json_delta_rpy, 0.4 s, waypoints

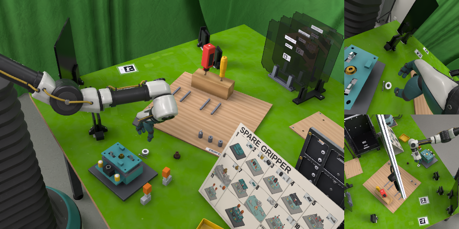R 481 -384 105, 0 0 -100, 4 100 0, 36, tips 15 21 124, 24 72 125, 6 72 125, -10 40 66, -22 39 60. Base. Camera -92 -1220 1088, 48 58 -66, 78 -62 3

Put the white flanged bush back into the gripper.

{"arm": {"position": {"x": -1.2, "y": 0.3, "z": -83.6}, "rotation": {"roll": 0.0, "pitch": 0.1, "yaw": 0.0}, "thumb": {"thumb_x": 0.1, "thumb_y": -0.4, "thumb_z": 0.2}, "index": {"index_x": 0.0, "index_y": -0.3, "index_z": 0.1}, "middle": {"middle_x": 0.5, "middle_y": 0.0, "middle_z": 0.1}, "ring": {"ring_x": -0.1, "ring_y": 0.0, "ring_z": 0.0}, "little": {"little_x": 0.2, "little_y": 0.0, "little_z": 0.2}}, "base": {"forward": 0.1, "left": -0.1, "turn_left": 0.0}}
